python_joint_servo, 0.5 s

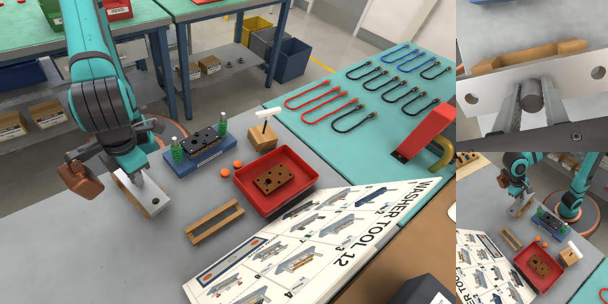R joints 8 -13 116 0 76 67, 517 -63 72, 0 0 -100, 97 26 0, 25. Camera 892 -63 575, -51 37 -77, 52 85 6
arm.servo_j([0.139, -0.220, 2.025, 0.003, 1.335, 1.172])
arm.gripper.move(0.025)

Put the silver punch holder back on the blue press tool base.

arm.servo_j([0.138, -0.223, 2.004, 0.003, 1.360, 1.173])
arm.gripper.move(0.000)
